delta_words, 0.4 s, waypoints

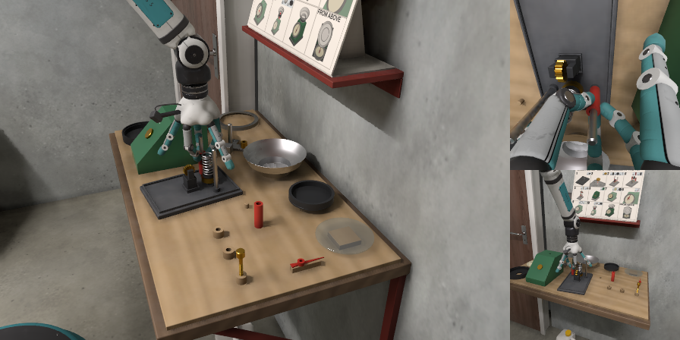R -139 519 988, 1 100 -2, 43 1 90, 13, tips 0 -14 147, 95 -30 143, 8 11 146, -10 13 146, -99 -32 140. Base. Camera 604, -1 50 87, 100 1 0

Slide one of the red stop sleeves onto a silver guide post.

R down 1 open 4t500498500i501500500m502502500r499501500l499500500 B500500500
